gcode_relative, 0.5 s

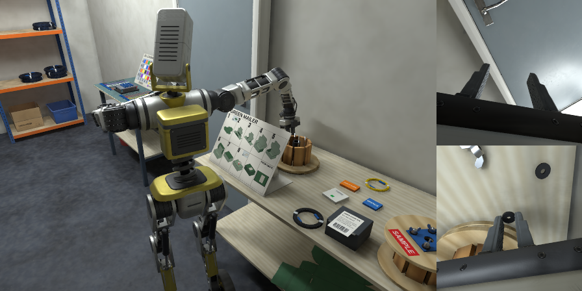R 154 -696 851, -23 -2 -97, 11 -99 -1, 20. L 406 -205 1170, 50 -87 0, 71 41 57, 62. Base. Camera -1095 320 1620, 81 -37 -46, -42 -91 -2

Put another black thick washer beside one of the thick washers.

T1 G91 G1 X20.8 Y-6.7 Z5.0 A-0.3 B0.1 C20.6 S0.0
